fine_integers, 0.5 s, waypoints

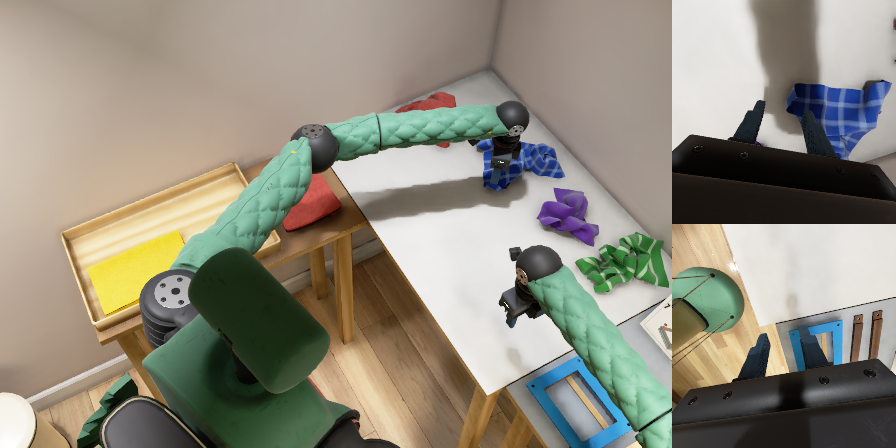R 621 -205 214, 1 0 -100, 94 -34 1, 40. L 1006 113 105, -1 3 -100, 87 49 0, 49. Base. Camera -155 -438 1620, 40 41 -82, 68 -74 -4
62050,-20508,21388,25702,18024,85,3972,100600,11314,10500,-15759,-26833,-339,4944,0,0,0

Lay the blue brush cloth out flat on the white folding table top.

62166,-20675,21274,25709,18027,73,3972,102842,10769,5815,-14769,-24568,-2326,3229,3,4,11
